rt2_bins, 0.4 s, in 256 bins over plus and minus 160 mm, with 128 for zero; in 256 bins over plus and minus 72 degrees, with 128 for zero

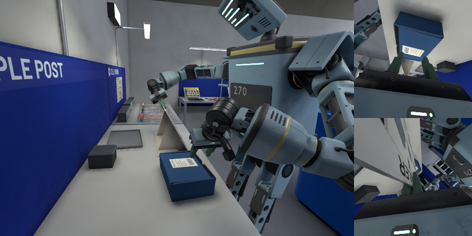R 364 -437 245, -22 76 -61, -86 15 50, 3. L 385 150 191, -4 -57 -82, 100 -6 0, 50. Base. Camera 650 646 460, -32 -91 -25, -95 32 3

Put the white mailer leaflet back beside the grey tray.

0 128 129 127 128 128 128 163 128 128 128 128 128 128 140 128 128 128
